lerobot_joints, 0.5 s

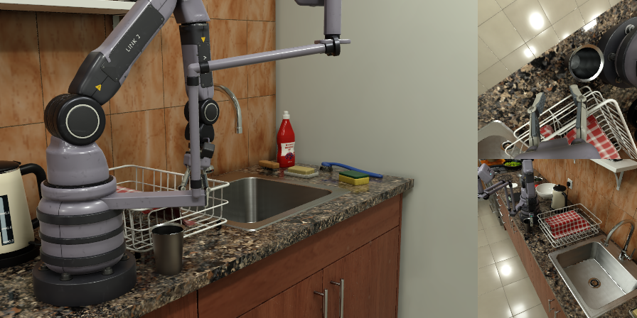R joints 60 36 140 -13 15 -76, 115 -224 1050, -14 12 -98, -46 87 17, 45. Camera -1107 -223 1381, 98 -8 -19, -9 -100 -2
{"j1.pos": 60.4, "j2.pos": 36.0, "j3.pos": 139.9, "j4.pos": -13.0, "j5.pos": 14.5, "j6.pos": -75.8, "grip.pos": 49}

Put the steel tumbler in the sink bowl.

{"j1.pos": 56.6, "j2.pos": 39.3, "j3.pos": 140.9, "j4.pos": -35.7, "j5.pos": 19.9, "j6.pos": -30.5, "grip.pos": 49}
